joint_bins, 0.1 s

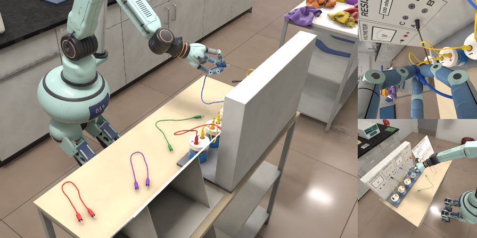R joints 8 9 110 95 41 75, 588 79 290, 71 55 -44, -50 -5 -86, 10, tips 0 -12 145, 12 7 146, -11 6 146. Torso joints 205. Base. Camera 1028 -1092 984, -37 70 -61, 88 48 2

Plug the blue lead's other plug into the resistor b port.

125 130 127 139 122 132 0 128 128 128 128 128 128 128 128 128 128 128 128 128
